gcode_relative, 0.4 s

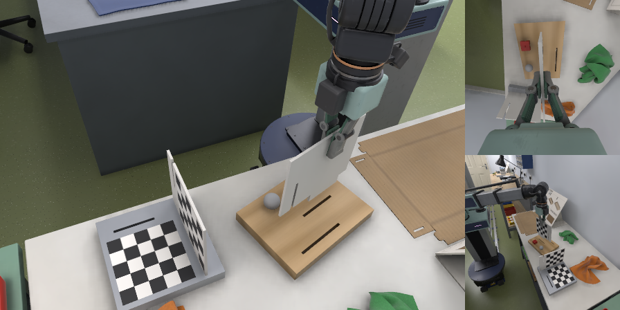R 480 575 188, 0 0 -100, -26 97 0, 3. Camera 799 894 615, -30 -61 -73, -91 41 3

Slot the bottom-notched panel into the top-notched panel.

G91 G1 X19.0 Y-6.1 Z11.3 A0.0 B0.0 C10.8 S0.0
